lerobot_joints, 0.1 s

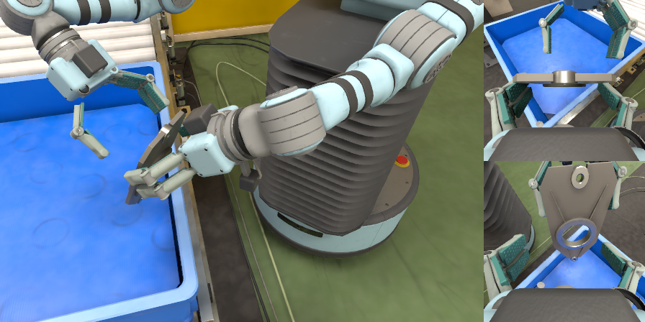R joints 63 21 37 56 -110 -94, 524 -227 632, -1 71 -70, 100 0 0, 120. L joints 61 -21 34 41 -74 -70, 545 -156 632, 11 -81 -57, -99 -13 -1, 111. Torso joints 5. Camera 799 131 1011, -59 -34 -73, -51 86 1
{"right_j1.pos": 62.8, "right_j2.pos": 20.9, "right_j3.pos": 37.2, "right_j4.pos": 56.0, "right_j5.pos": -110.2, "right_j6.pos": -93.7, "right_grip.pos": 100, "left_j1.pos": 60.8, "left_j2.pos": -21.0, "left_j3.pos": 34.2, "left_j4.pos": 40.6, "left_j5.pos": -73.9, "left_j6.pos": -70.3, "left_grip.pos": 93, "t1.pos": 5.3}

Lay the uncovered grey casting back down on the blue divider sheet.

{"right_j1.pos": 62.5, "right_j2.pos": 21.0, "right_j3.pos": 37.8, "right_j4.pos": 56.2, "right_j5.pos": -110.2, "right_j6.pos": -93.4, "right_grip.pos": 100, "left_j1.pos": 62.8, "left_j2.pos": -21.5, "left_j3.pos": 33.4, "left_j4.pos": 41.2, "left_j5.pos": -77.9, "left_j6.pos": -71.5, "left_grip.pos": 70, "t1.pos": 5.4}
